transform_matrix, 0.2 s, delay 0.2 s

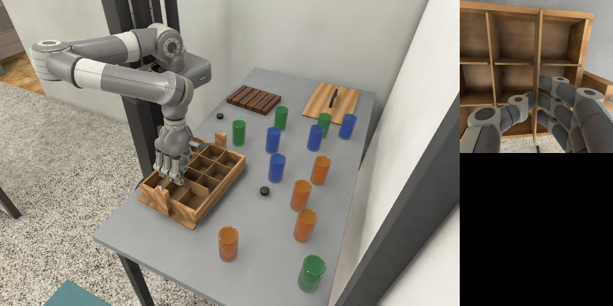R 422 -289 84, 3 -13 -99, 15 -98 13, 0, tips 0 -11 175, 30 9 178, 0 9 177, -30 9 177. Base. Camera 968 -676 741, -49 57 -66, 76 65 0
matrix: 0.989 0.146 0.028 0.422 0.148 -0.980 -0.129 -0.289 0.008 0.132 -0.991 0.084; gripper: 0.000; thumb: 0.000 -0.011 0.175; index: 0.030 0.009 0.178; middle: 0.000 0.009 0.177; ring: -0.030 0.009 0.177
base: 0.000 0.000 0.000

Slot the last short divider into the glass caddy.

matrix: 0.989 0.145 0.029 0.423 0.148 -0.981 -0.129 -0.289 0.010 0.132 -0.991 0.063; thumb: 0.000 0.011 0.163; index: 0.030 -0.003 0.172; middle: 0.000 -0.003 0.173; ring: -0.030 -0.004 0.172
